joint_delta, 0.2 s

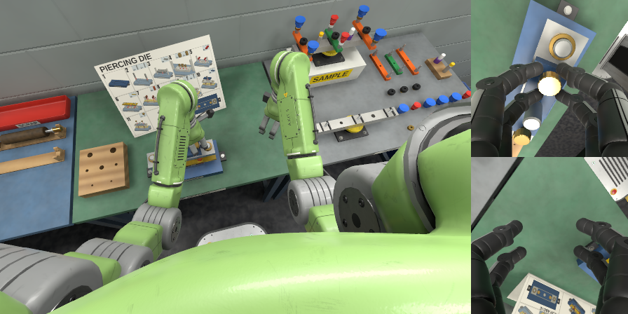R joints 5 -27 71 67 123 144 -18, 446 -233 189, 0 0 -100, -72 70 -1, 60, tips 18 -38 146, 18 38 147, -18 38 147, -18 -38 147. L joints -23 7 13 98 106 163 151, 448 44 157, 0 0 -100, -93 -38 0, 14, tips 18 15 146, 18 -15 146, -18 -15 146, -18 15 146. Torso joints 845. Base. Head -13 67. Camera 90 -14 847, 38 -9 -92, -23 -97 0

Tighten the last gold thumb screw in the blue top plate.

R500500500500500500500501t500500500i500500500m500500500r500499500 L500514475514484518643492t500495500i500504500m500505500r500496500 E500500
